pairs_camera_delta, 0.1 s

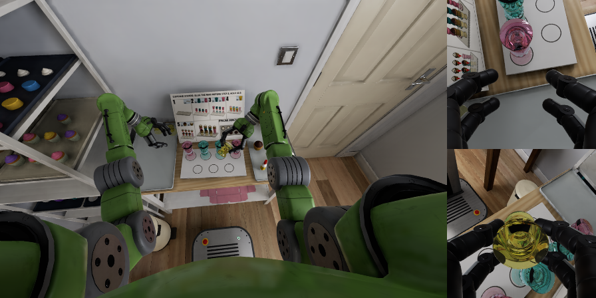R 18 -13 686, -62 71 34, -76 -66 -1, 30, tips 19 -25 146, 18 21 146, -18 20 145, -18 -23 146. L -298 -50 753, 50 46 73, -13 88 -46, 51, tips 19 34 146, 18 -34 147, -18 -34 146, -18 34 146. Base. Camera 792, 0 -55 -84

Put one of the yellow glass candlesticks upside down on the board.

R: position x=+3 y=+7 z=+4 rotation rx=+6.5 ry=+1.2 rz=-7.4 grip=-15 thumb thumb_x=+0 thumb_y=+8 thumb_z=-2 index index_x=+0 index_y=-13 index_z=-4 middle middle_x=+0 middle_y=-10 middle_z=-3 ring ring_x=+0 ring_y=+15 ring_z=-4 | L: position x=-22 y=+3 z=+14 rotation rx=+2.5 ry=-6.6 rz=+7.3 grip=+1 thumb thumb_x=+0 thumb_y=+0 thumb_z=+0 index index_x=+0 index_y=+0 index_z=+0 middle middle_x=+0 middle_y=+0 middle_z=+0 ring ring_x=+0 ring_y=+0 ring_z=+0 | base forward=+0 left=+0 turn_left=+0.0
